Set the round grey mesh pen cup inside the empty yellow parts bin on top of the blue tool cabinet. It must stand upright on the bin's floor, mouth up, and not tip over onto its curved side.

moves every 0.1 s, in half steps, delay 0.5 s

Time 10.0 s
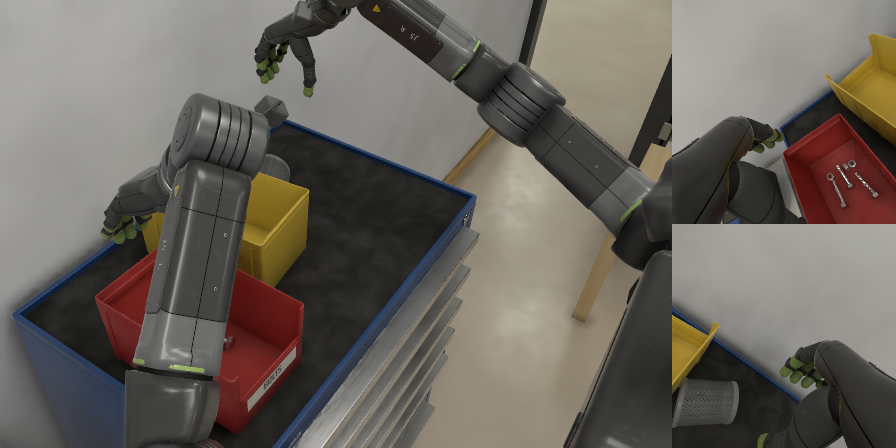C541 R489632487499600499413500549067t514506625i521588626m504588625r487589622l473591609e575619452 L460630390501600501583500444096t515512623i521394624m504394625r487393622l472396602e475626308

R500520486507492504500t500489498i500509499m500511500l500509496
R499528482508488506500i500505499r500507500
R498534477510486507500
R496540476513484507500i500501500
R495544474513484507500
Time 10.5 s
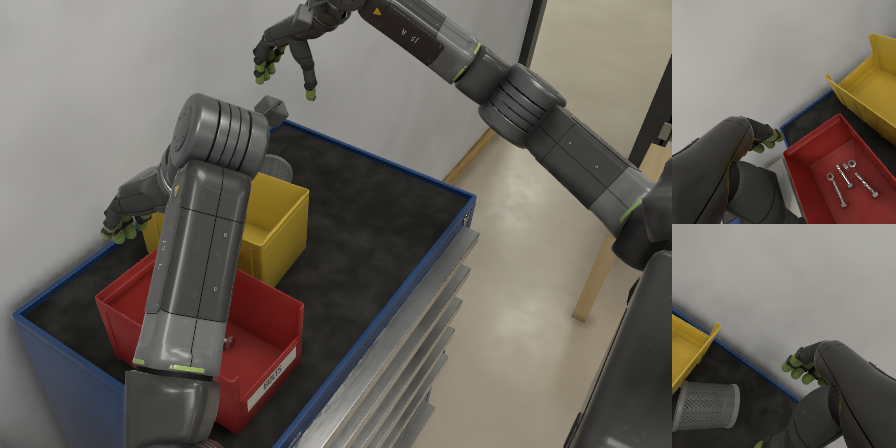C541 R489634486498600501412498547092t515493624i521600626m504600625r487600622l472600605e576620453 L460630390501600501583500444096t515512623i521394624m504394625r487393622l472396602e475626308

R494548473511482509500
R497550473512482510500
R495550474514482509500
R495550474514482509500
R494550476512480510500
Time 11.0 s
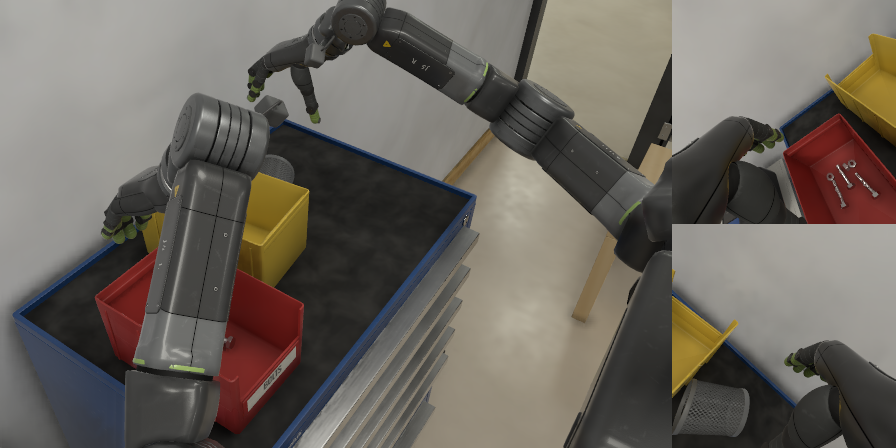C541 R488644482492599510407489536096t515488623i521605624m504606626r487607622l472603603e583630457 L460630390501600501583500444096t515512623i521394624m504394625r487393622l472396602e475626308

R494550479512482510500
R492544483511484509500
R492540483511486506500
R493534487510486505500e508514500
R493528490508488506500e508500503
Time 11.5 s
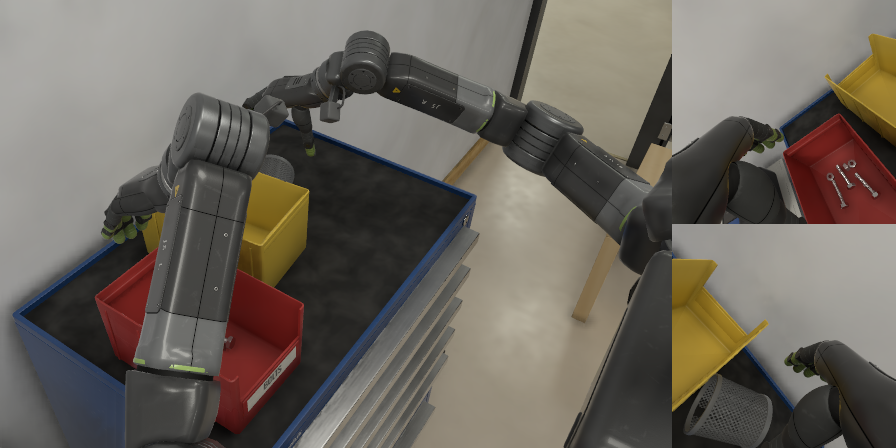C541 R487657477481596519404478518096t515488623i521606624m504606626r487607622l472603603e591640460 L460630390501600501583500444096t515512623i521394624m504394625r487393622l472396602e475626308

R496518493e508494503
R497510494503496503500e504496502
R499504496e500498500
R500500497
hold
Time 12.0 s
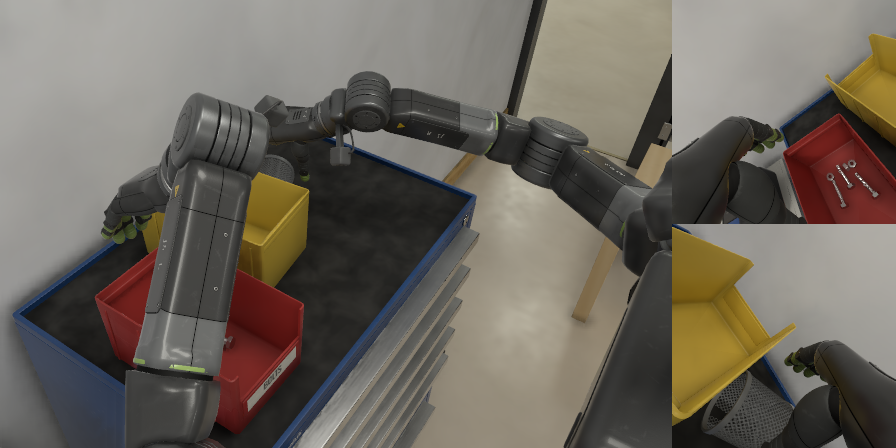C541 R484668474473593524404471504096t515488623i521606624m504606626r487607622l472603603e594645460 L460630390501600501583500444096t515512623i521394624m504394625r487393622l472396602e475626308

hold
hold
hold
hold
hold
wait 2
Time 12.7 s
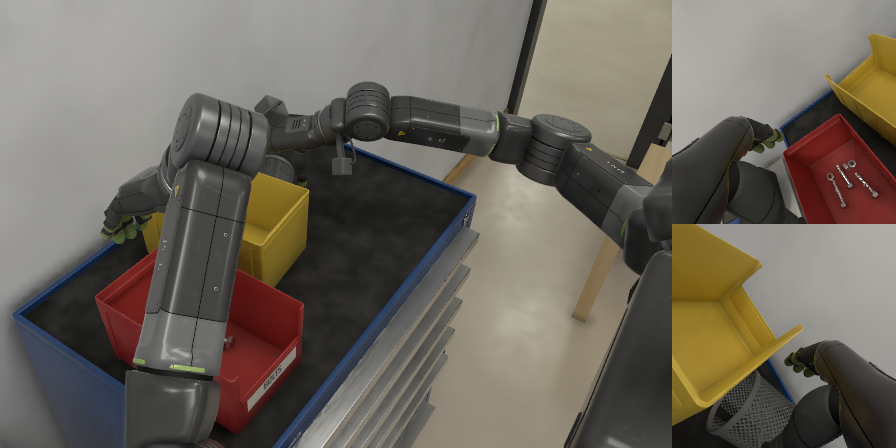C541 R484669474471593525405470502096t515488623i521606624m504606626r487607622l472603603e595644461 L460630390501600501583500444096t515512623i521394624m504394625r487393622l472396602e475626308

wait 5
R502500496
R503504494
R503512494
R502518496501502501500
R500524497
R499526499500502500500
R496528498500502500500
R494528500500502500500
R494524500500502500500
R494520500500502500500
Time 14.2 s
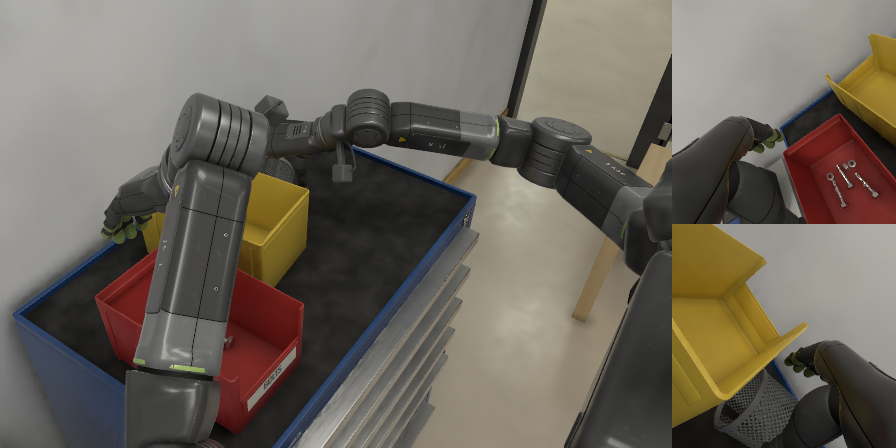C541 R484673474471592526405469502096t515488623i521606624m504606626r487607622l472603603e596646460 L460630390501600501583500444096t515512623i521394624m504394625r487393622l472396602e475626308

R496514498
R497508500
R499502499
hold
hold
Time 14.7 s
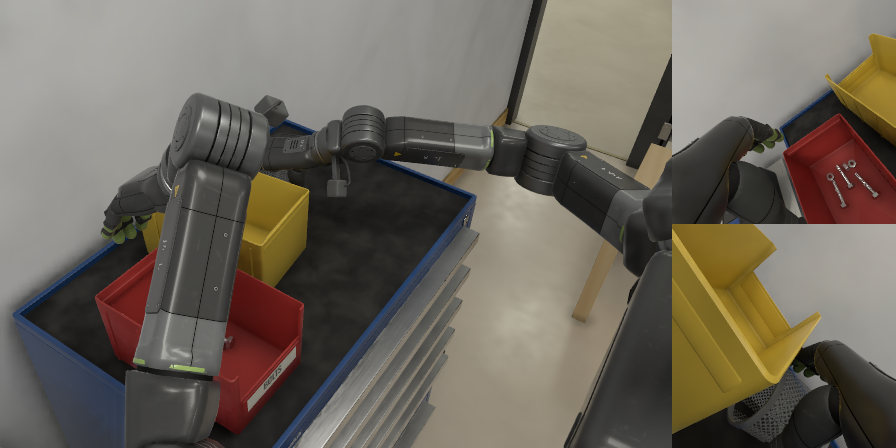C541 R483680474472592526405470504096t515488623i521606624m504606626r487607622l472603603e594649459 L460630390501600501583500444096t515512623i521394624m504394625r487393622l472396602e475626308

R501496499500502500500
hold
hold
hold
Rt500505501i500491501m500495499r500494500l500495503
Rt500511501i500486501m500489499r500489500l500491505
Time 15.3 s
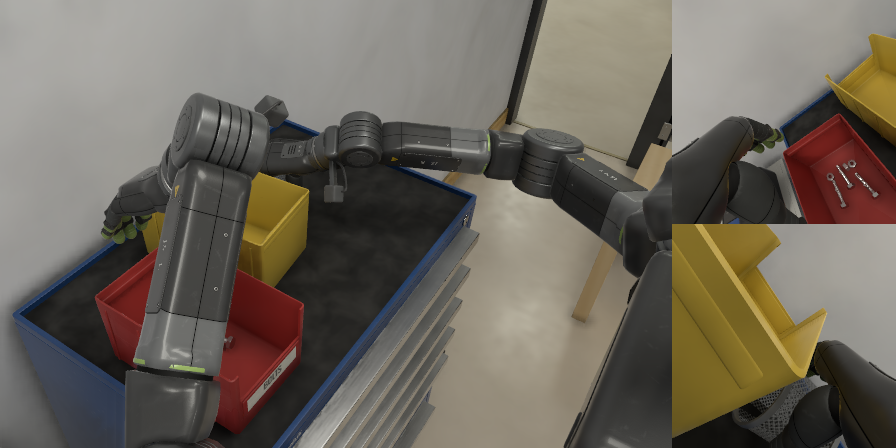C541 R482682474472592526405470504096t515488623i521606624m504606626r487607622l472603603e594649459 L460630390501600501583500444096t515512623i521394624m504394625r487393622l472396602e475626308

Rt500512501i500487500m500488500r500489500l500490505
Rt500513500i500489500m500487500r500489500l500490503
Rt500511500i500495500m500488500r500489500l500496502
Rt500504500m500501500r500493500l500498500
Rt499514501i500494500m500501500r501500500l500503499
Rt499524500i500489500m500498500r501499500
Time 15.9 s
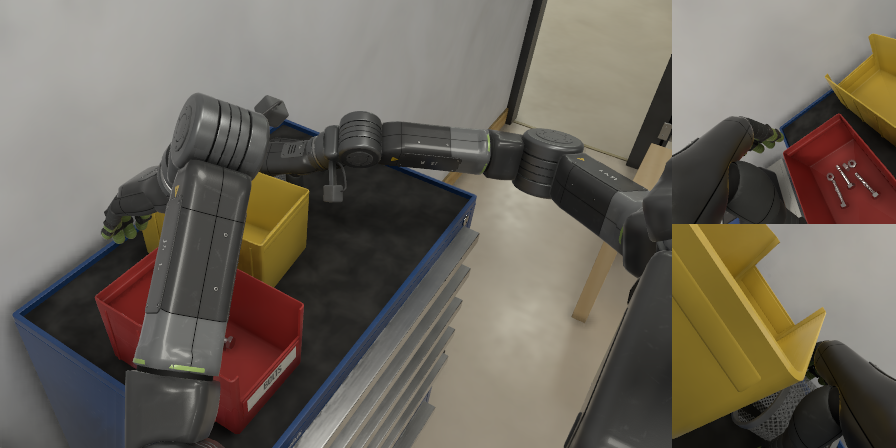C541 R482682474472593526405470505081t515498624i521592625m504596625r487596622l472594607e594649459 L460630390501600501583500444096t515512623i521394624m504394625r487393622l472396602e475626308

Rt499526500i500488500m500495500
Rt500526499i500485500m500492500l499501500
Rr500497500
hold
hold
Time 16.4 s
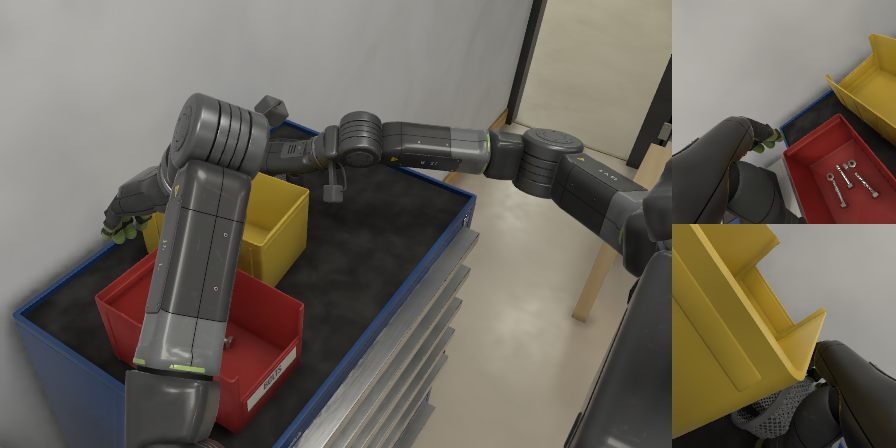C541 R482682474472592526405470505073t516502624i521589625m504592625r488591622l473588609e594649459 L460630390501600501583500444096t515512623i521394624m504394625r487393622l472396602e475626308

R501496499
R503496503
R505492506499500501500
R507490507497502503500
R507486507494502503500
R508486506493502504500
R510482507490502504500
R511482509489504505500
R510478510487504507500
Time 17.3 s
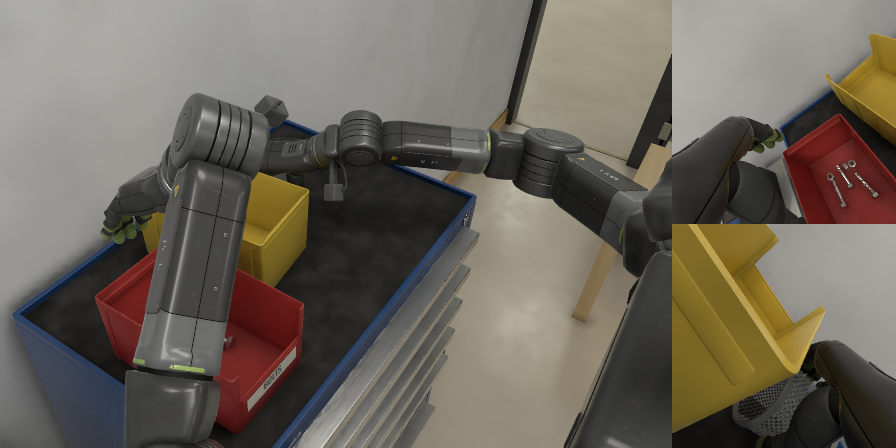C541 R483681475472593525405470506072t516503624i521589625m504591625r487592622l472589609e595649459 L460630390501600501583500444096t515512623i521394624m504394625r487393622l472396602e475626308

R511478509486506505500
R511480509484506507500
R512484510483506508500
R512486510480506508500
R514486509480508508500
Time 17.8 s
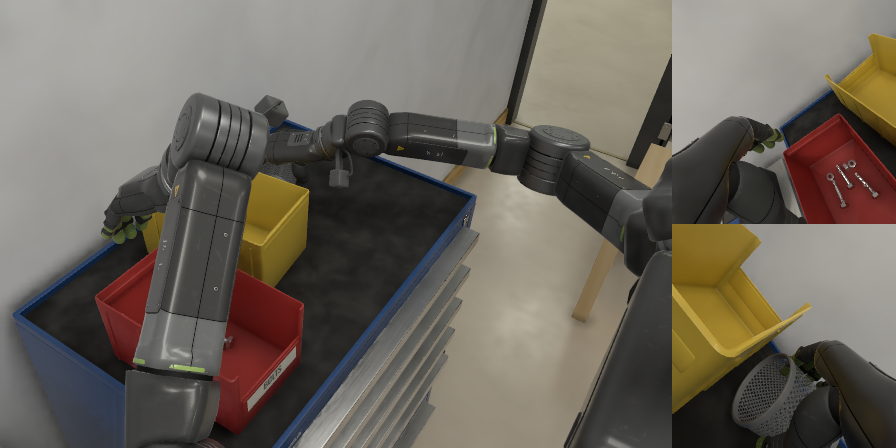C541 R484678478469593518406467511072t516503624i521589625m504591625r487592622l472589609e597648460 L460630390501600501583500444096t515512623i521394624m504394625r487393622l472396602e475626308

R514486509479508509500
R515488510477508511500
R515486510474508511500
R515488508474508511500
R514486506473510512500
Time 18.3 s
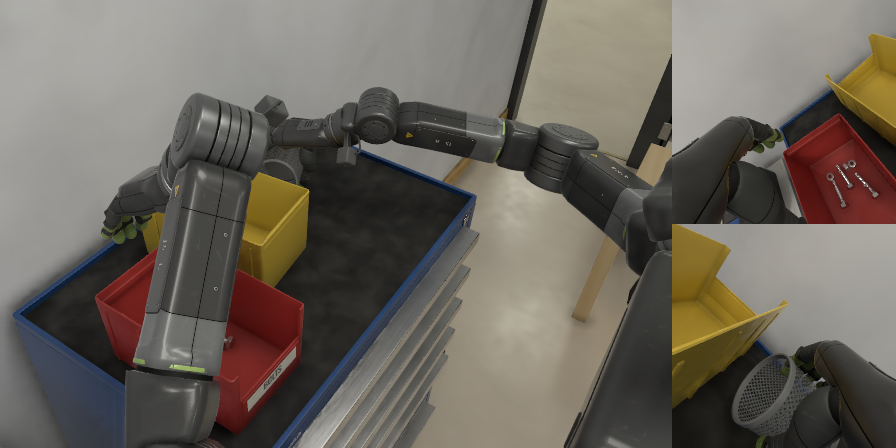C541 R487674480464593506409464521072t516503624i521589625m504591625r487592622l472589609e600648461 L460630390501600501583500444096t515512623i521394624m504394625r487393622l472396602e475626308

R514490506473510512500
R515490508470510512500
R517492506471510510500
R517492506470510512500
R515492505471510513500
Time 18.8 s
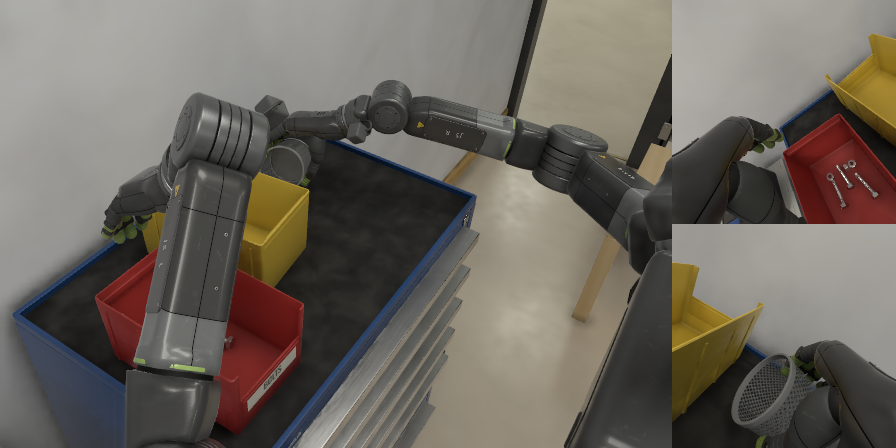C541 R490672482456589489414462535072t516503624i521589625m504591625r487592622l472589609e605649461 L460630390501600501583500444096t515512623i521394624m504394625r487393622l472396602e475626308

R515494505471510513500
R517496503471510513500
R517496503470510512500
R516498502470510512500
R513498502473510512500
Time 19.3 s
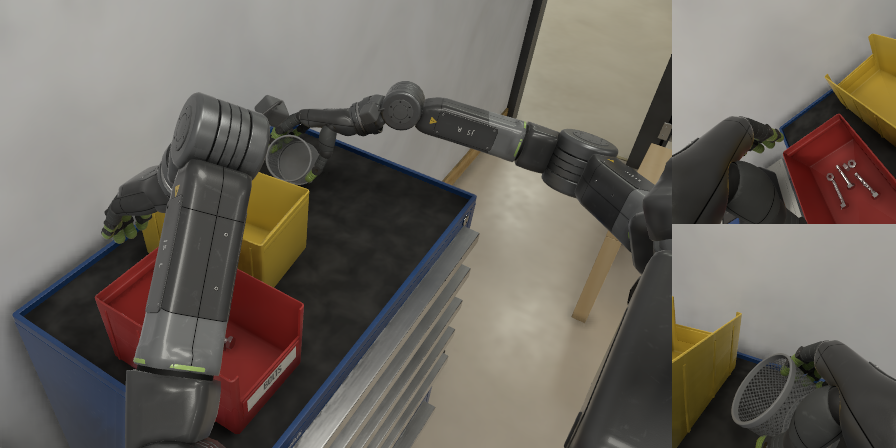C541 R493670484445579471422465552072t515503624i521589625m504591625r487592622l472589609e610652461 L460630390501600501583500444096t515512623i521394624m504394625r487393622l472396602e475626308

R514502500473508512500
R514500500473508512500
R514502500471508510500
R513502499474510511500
R513504499477508511500
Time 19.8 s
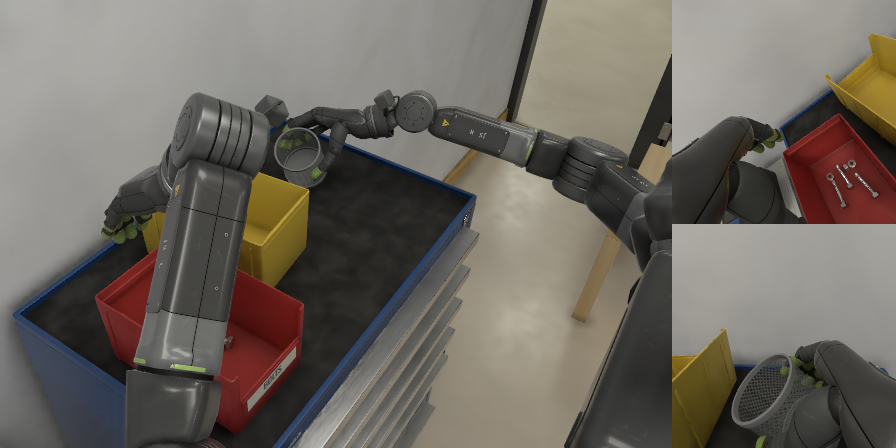C541 R496669485435563458431473567072t515503624i521589625m504591625r487592622l472589609e614655461 L460630390501600501583500444096t515512623i521394624m504394625r487393622l472396602e475626308

R511504498479508509500
R511504500479506509500
R510502499480506508500
R510504499481506507500
R509502497484506507500
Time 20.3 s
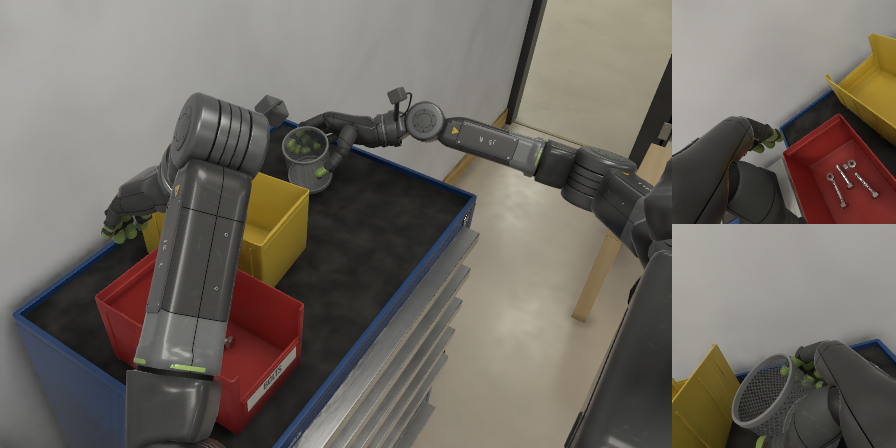C541 R499669486426546451439483577072t515503624i521589625m504591625r487592622l472589609e619659460 L460630390501600501583500444096t515512623i521394624m504394625r487393622l472396602e475626308

R509502497487506507500
R506502497489504505500
R506502497490502504500
R503498497494502503500
R502498496
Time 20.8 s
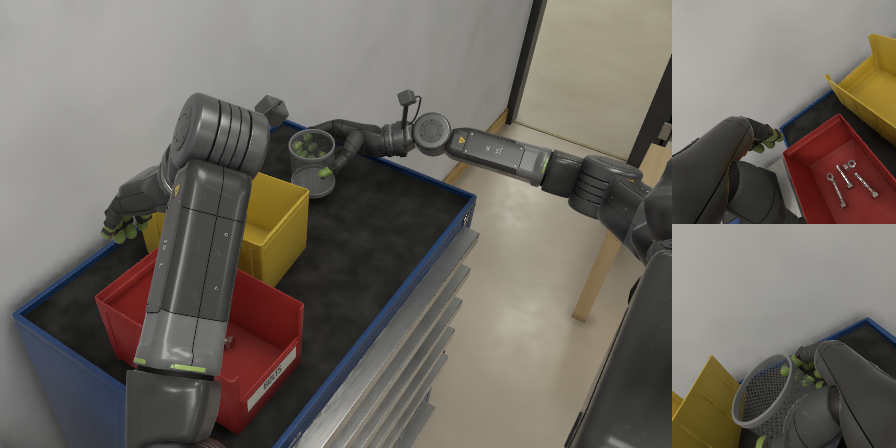C541 R501670486420532448444494583072t515503624i521589625m504591625r487592622l472589609e622662458 L460630390501600501583500444096t515512623i521394624m504394625r487393622l472396602e475626308

R502498496499500501500
hold
R502498496500500500500
R500494497
hold
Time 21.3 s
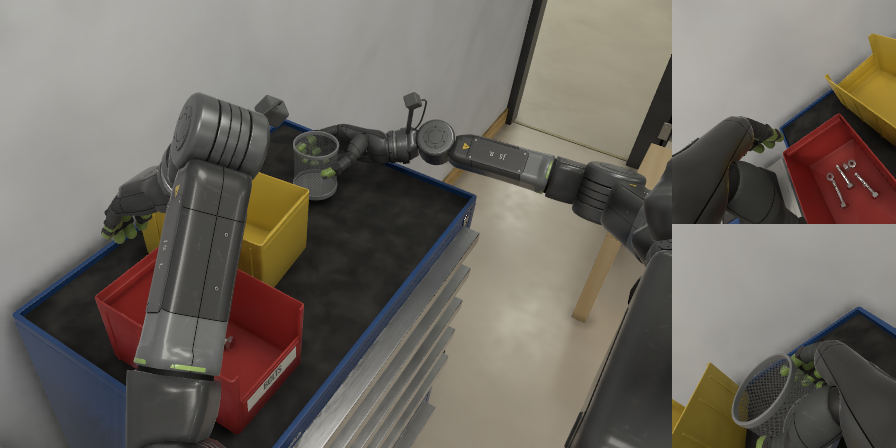C541 R502671486418524449447498585072t515503624i521589625m504591625r487592622l472589609e623663458 L460630390501600501583500444096t515512623i521394624m504394625r487393622l472396602e475626308

hold
R502500496
R500504497
R500508497
R500510497
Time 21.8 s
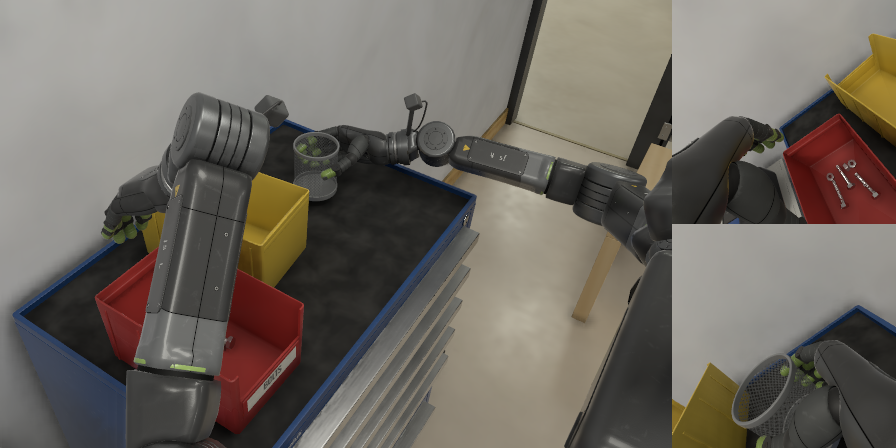C541 R502671486418524449447499585072t515503624i521589625m504591625r487592622l472589609e623663457 L460630390501600501583500444096t515512623i521394624m504394625r487393622l472396602e475626308

R502510496
R502512496
R500510497
R500506497
hold
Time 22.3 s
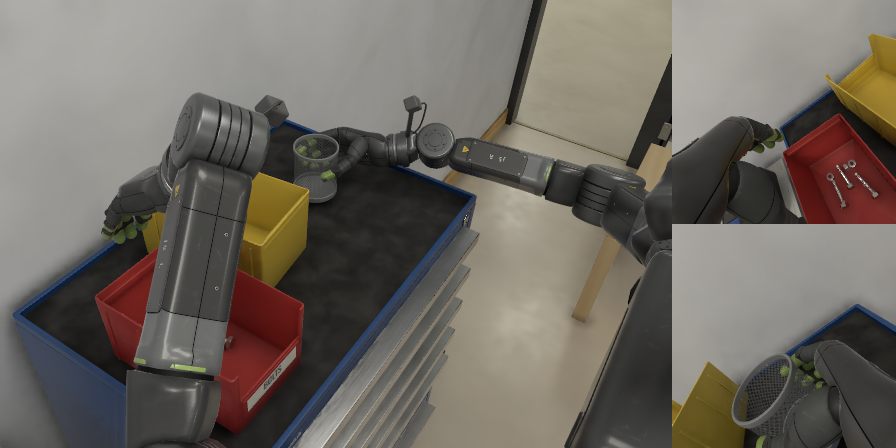C541 R502673486418524448447499585072t515503624i521589625m504591625r487592622l472589609e623664457 L460630390501600501583500444096t515512623i521394624m504394625r487393622l472396602e475626308

Rm501493499r500496500
hold
hold
Rt500512500i499492500m500496500r500498500
Rt499500500i499500500m499500500r500501500
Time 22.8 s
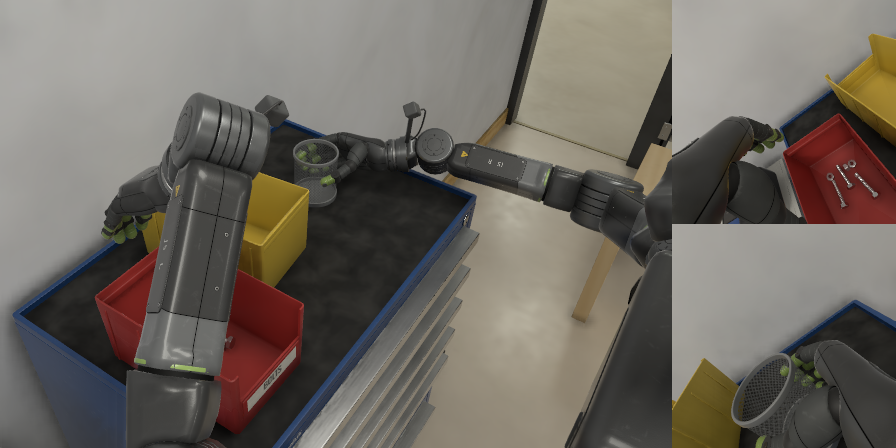C541 R502675486418524448447498585072t516503624i521589625m504591625r487591622l472589609e622666456 L460630390501600501583500444096t515512623i521394624m504394625r487393622l472396602e475626308

Rt500499500i500501500m500501500l500501500
Rt500499500i500502500m500502500r500502500l500502499
Rt500499500i500502500m500502500r500503500l500503499
Rt499498500i500502500m500503500r500503500l500504499
Rt499492500i500509500m500508500r500508500l500508497
Rt499488499i500510500m500512500r500508500l499513494
R500496497i500508500r500508500l499511495
Ri500505499r500506500l500507496
Ri500503499
hold
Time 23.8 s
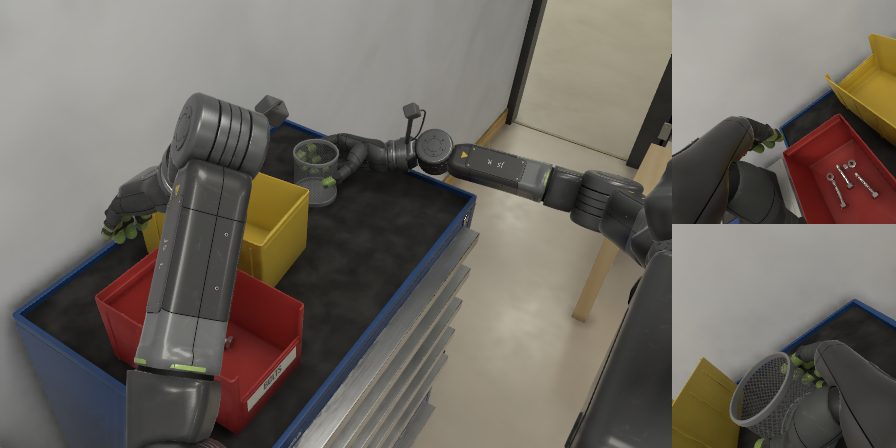C541 R502676486418524448447499585080t516499624i521593625m504595625r487596622l472592608e622666456 L460630390501600501583500444096t515512623i521394624m504394625r487393622l472396602e475626308

hold
hold
hold
hold
hold
